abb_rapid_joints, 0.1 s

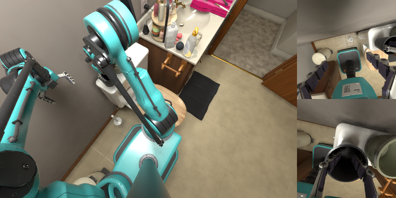R joints 13 33 149 0 90 -13, 479 -279 89, 0 0 -100, 0 -100 0, 54. L joints -25 24 119 0 90 25, 514 -45 239, 0 0 -100, 0 -100 0, 116. Torso joints 180. Camera 6 -49 864, 20 -30 -93, -84 -55 0
T_ROB_R: MoveAbsJ [12.7,32.6,149.4,0.1,90.0,-12.7], vmax, fine, tool0;
T_ROB_R: g_MoveTo 53.8;
T_ROB_L: MoveAbsJ [-24.8,23.8,118.6,-0.1,90.0,24.8], vmax, fine, tool0;
T_ROB_L: g_MoveTo 116.0;
Set_torso [180.0];

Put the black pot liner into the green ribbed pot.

T_ROB_R: MoveAbsJ [12.6,23.8,138.8,0.2,89.9,-12.6], vmax, fine, tool0;
T_ROB_R: g_MoveTo 54.8;
